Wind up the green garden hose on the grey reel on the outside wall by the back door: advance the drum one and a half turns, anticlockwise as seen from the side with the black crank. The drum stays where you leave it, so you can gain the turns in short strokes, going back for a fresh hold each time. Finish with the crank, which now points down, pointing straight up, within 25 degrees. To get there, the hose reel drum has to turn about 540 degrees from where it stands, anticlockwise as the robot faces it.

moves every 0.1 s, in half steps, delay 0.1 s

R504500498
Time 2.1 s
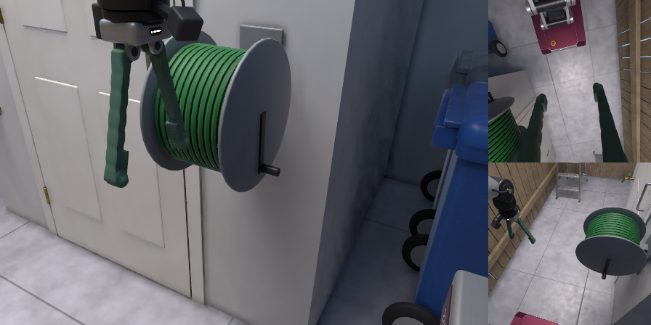C528 R471556355502600497452498412096e541448311

R509504505502504500500
R521514514504510500494
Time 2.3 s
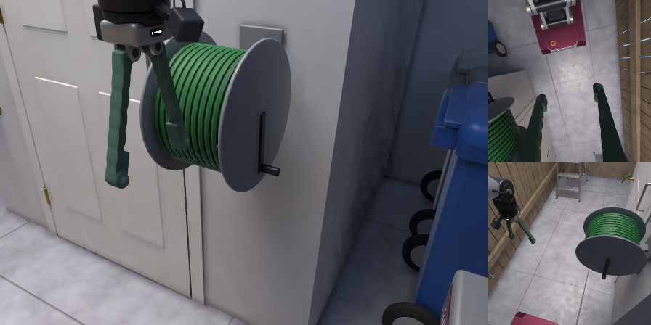C528 R472557355502600497452498412096e541448311

R537528526510520499500
R556542540514530500493
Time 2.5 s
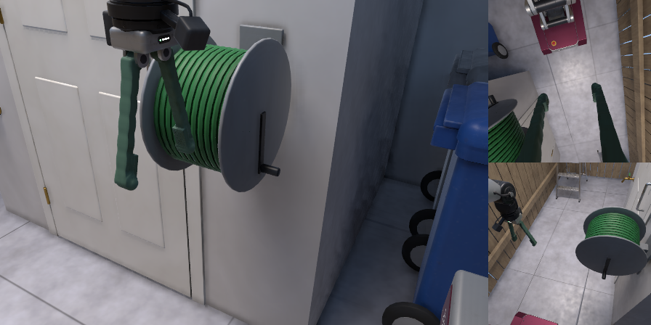C528 R474559358502600499447500415090e541448312

R570556554518540502500
R581566567521548506494
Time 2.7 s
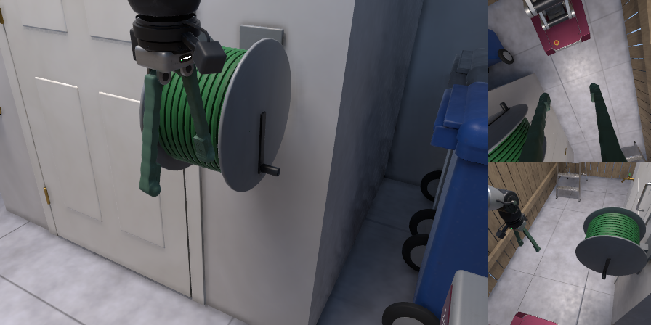C528 R481565363502600504436505423083e541448311

R582570574523552511500
R582572579525556515494
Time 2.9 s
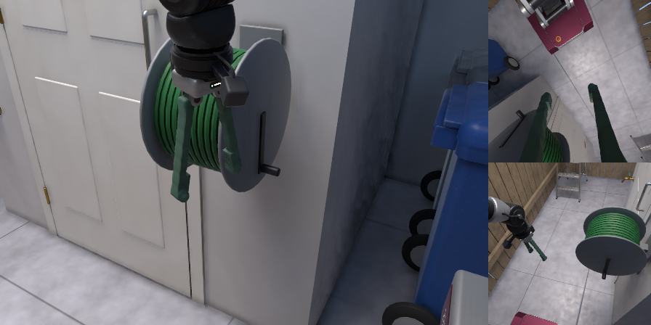C528 R490573371501599512423508437077e541448312

R575568583524556521500
R571568586523558529493
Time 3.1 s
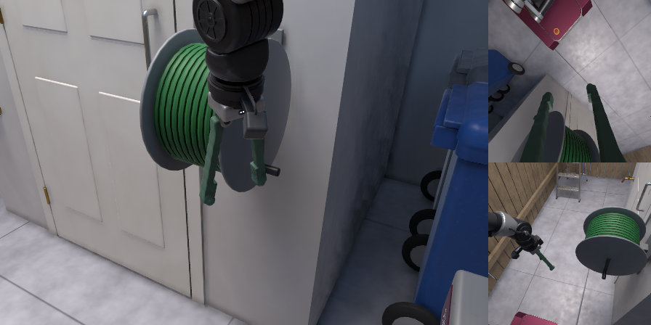C528 R499581380498598520411507456071e538450313

R564560579521554532500
R553546568517544532500
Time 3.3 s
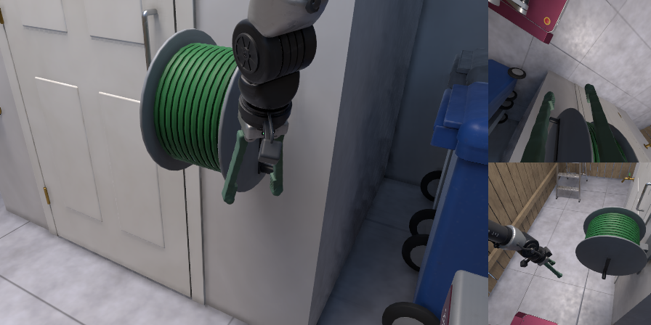C528 R506588390493595529403500477064e535452319

R544536559513536530500
R542534557510536533494e522536609
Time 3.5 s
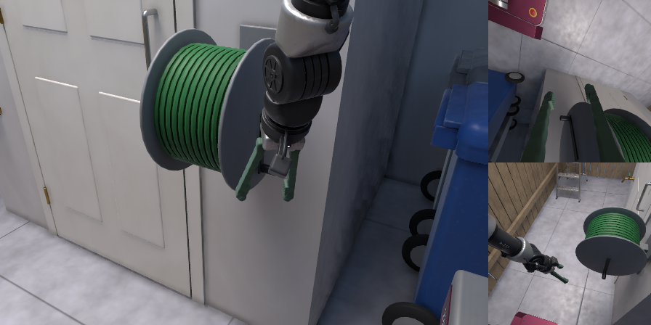C528 R512593397487592537401489492064e538454329

R534530552508534537500
R533528548506532539500e527544600
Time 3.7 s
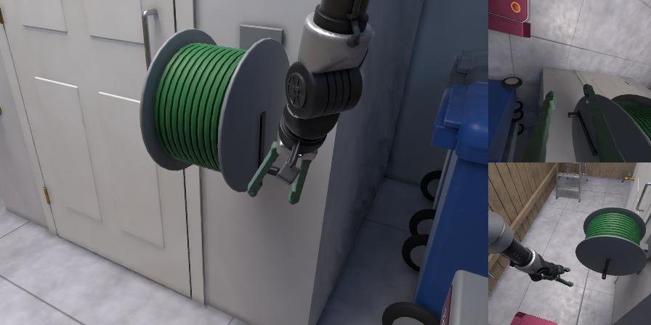C528 R516596403481589542403477505058e542456340

R534526552503534543495e522552595
R532530560502538557500e533566606
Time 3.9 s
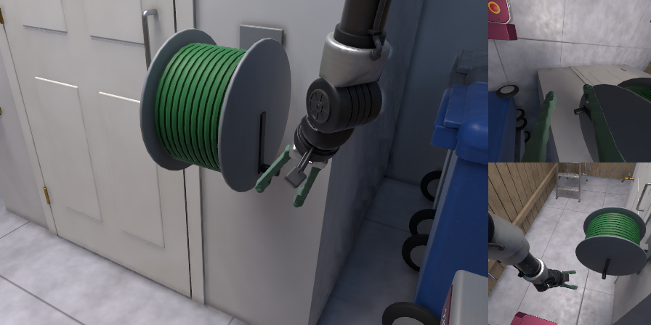C528 R520599408474584547409463516054e548459350

R531532568499540566500e559582621
R527528565494538572500
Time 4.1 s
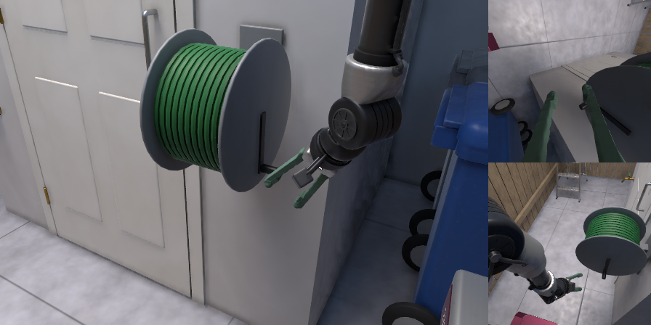C528 R523603415463577552423444529053e553464361

R523520565490536575500
R519512562485532581500e626606596
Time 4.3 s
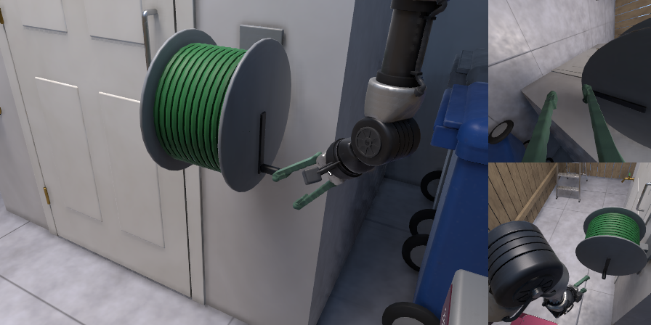C528 R526606422451567556446427541053e564473374

R515506560483528585500
R514502554481524582500
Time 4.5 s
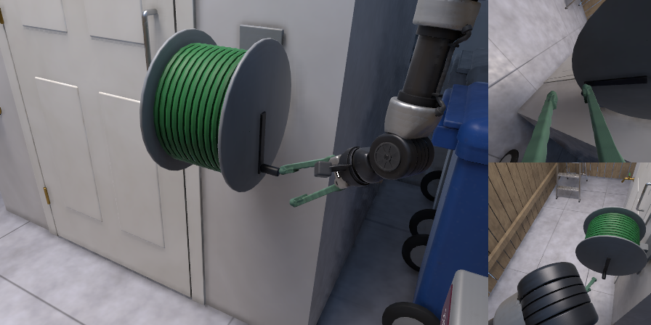C528 R528608429440554559476418551053e580483384

R513498544479520576500
R509496531483514563500
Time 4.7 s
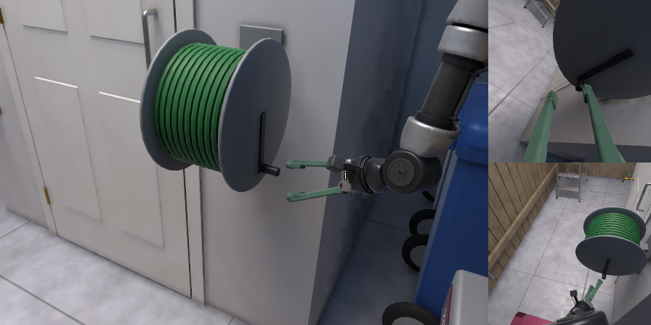C528 R529609435431539561506419559053e596495390

R505496525486508551500
R504498517490504537500
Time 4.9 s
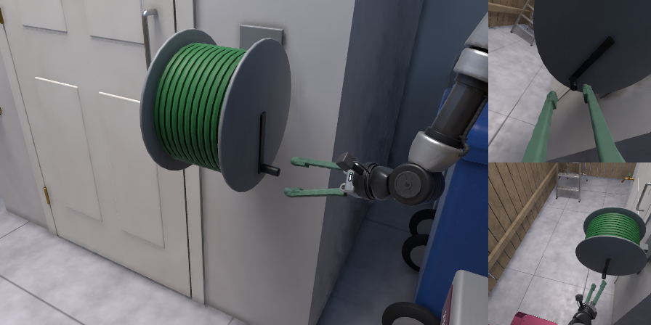C528 R530609438427528562526427563053e608505392

R503498508493504523500
R502498502497502512500
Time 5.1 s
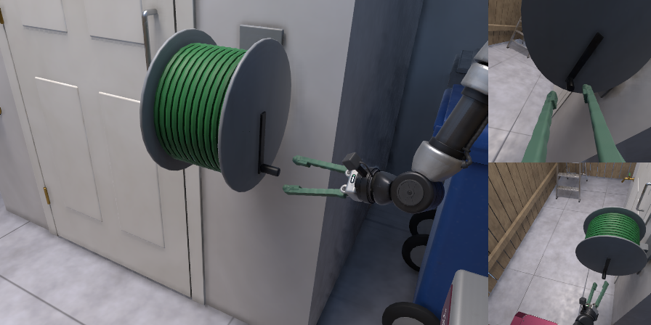C528 R530609440425521563536433565053e614511393

R502498500
hold
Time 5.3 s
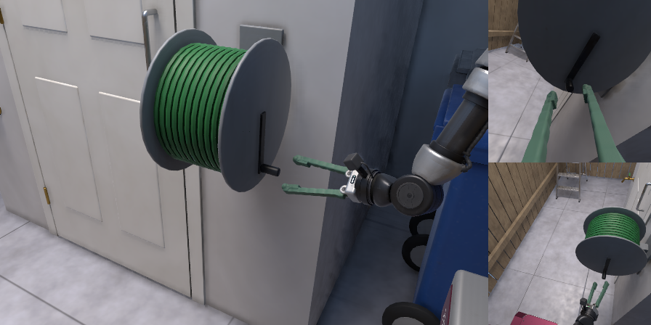C528 R530608440425519563539435566053e616514393

hold
hold
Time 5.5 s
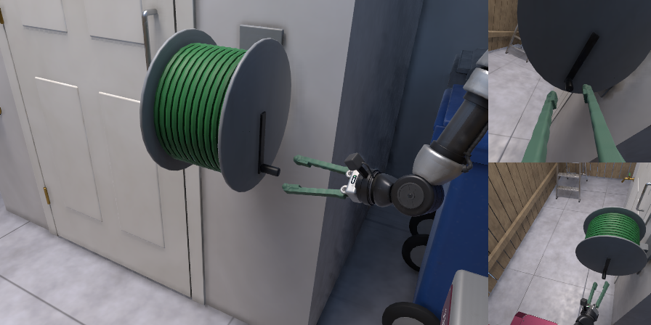C528 R530608440425519563539435566053e616514393

hold
hold
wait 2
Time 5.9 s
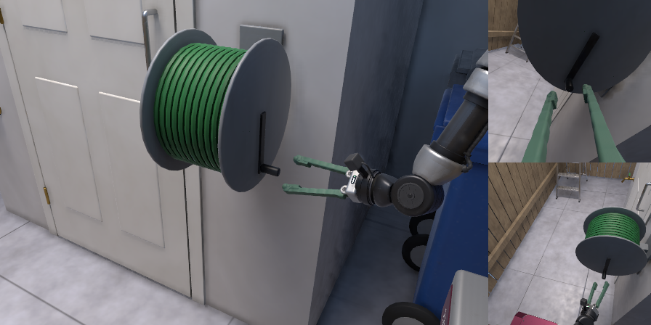C528 R530609440425519563539435566053e616514393

R487504513503494506500
R467510527507488513500
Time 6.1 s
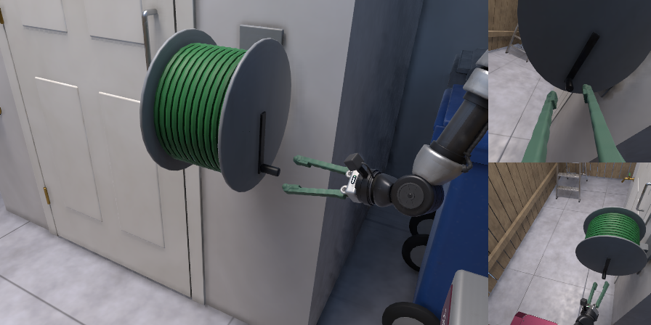C528 R530609440424518562539435566053e616514393

R460512534507488513500
R458510534507490509493
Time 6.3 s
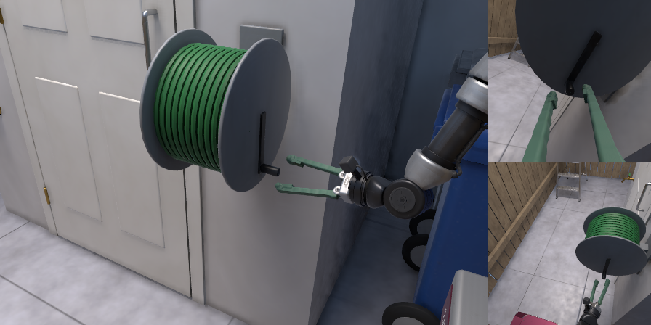C528 R525610444420512559539435566053e616519394

R467506525504494504500
R476502517502498502464
